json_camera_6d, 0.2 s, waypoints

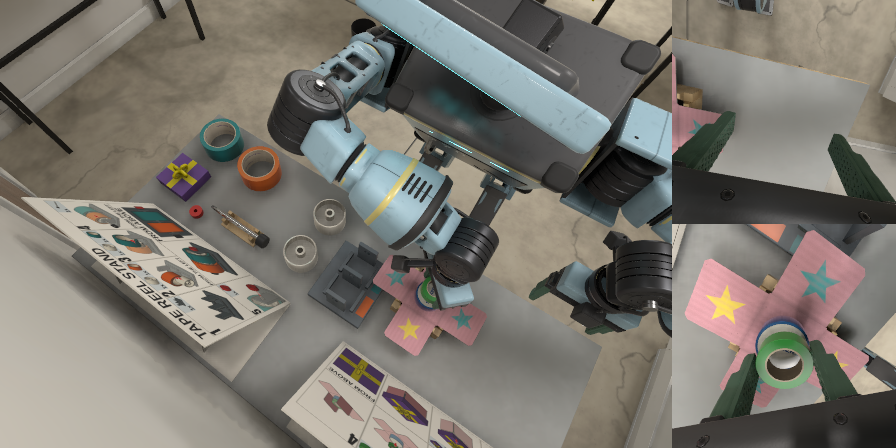R 188 125 755, 1 42 91, -17 -89 41, 51. L 399 151 690, 1 41 91, 82 52 -24, 94. Base. Camera 1644, -1 -42 -91
{"right": {"position": [0.188, 0.125, 0.755], "rotation": [-0.986, 0.154, -0.065, -0.167, -0.895, 0.414], "gripper": 0.051}, "left": {"position": [0.399, 0.151, 0.690], "rotation": [0.577, -0.744, 0.336, 0.816, 0.523, -0.244], "gripper": 0.094}, "base": [0.000, 0.000, 0.000]}

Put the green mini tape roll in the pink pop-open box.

{"right": {"position": [0.188, 0.129, 0.760], "rotation": [-0.986, 0.154, -0.065, -0.167, -0.895, 0.414], "gripper": 0.042}, "left": {"position": [0.399, 0.151, 0.690], "rotation": [0.577, -0.744, 0.337, 0.817, 0.522, -0.244], "gripper": 0.094}, "base": [0.000, 0.000, 0.000]}
